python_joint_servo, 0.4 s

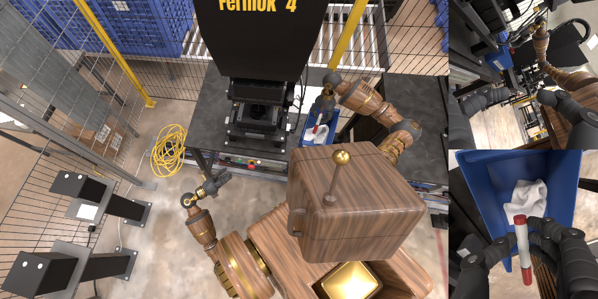R joints 6 76 109 -96 107 -9, 407 -498 165, -15 4 -99, -87 -49 11, 13, tips 0 -17 145, 23 13 146, 0 13 146, -23 14 146. L joints -1 12 114 108 -86 85, 407 58 194, -6 -99 10, -45 11 89, 33, tips 0 26 129, 23 -102 129, 0 -25 131, -23 -102 129. Torso joints 832. Camera 102 169 1161, 40 -14 -90, -54 -83 -11
right.servo_j([0.099, 1.333, 1.899, -1.680, 1.866, -0.163])
right.gripper.move(0.013)
right.move_thumb(0.000, -0.017, 0.145)
right.move_index(0.023, 0.013, 0.146)
right.move_middle(0.000, 0.013, 0.146)
right.move_ring(-0.023, 0.014, 0.146)
left.servo_j([-0.023, 0.214, 1.984, 1.881, -1.509, 1.475])
left.gripper.move(0.033)
left.move_thumb(0.000, 0.026, 0.129)
left.move_index(0.023, -0.102, 0.129)
left.move_middle(0.000, -0.025, 0.131)
left.move_ring(-0.023, -0.102, 0.129)
torso.move(0.832)

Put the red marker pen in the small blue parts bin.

right.servo_j([0.018, 1.226, 1.889, -2.038, 1.829, -0.126])
right.gripper.move(0.000)
right.move_thumb(0.000, -0.011, 0.143)
right.move_index(0.023, 0.010, 0.145)
right.move_middle(0.000, 0.009, 0.145)
right.move_ring(-0.023, 0.011, 0.145)
left.servo_j([-0.021, 0.216, 1.981, 1.883, -1.507, 1.475])
left.move_index(0.023, -0.103, 0.129)
left.move_middle(0.000, -0.024, 0.130)
left.move_ring(-0.023, -0.102, 0.130)
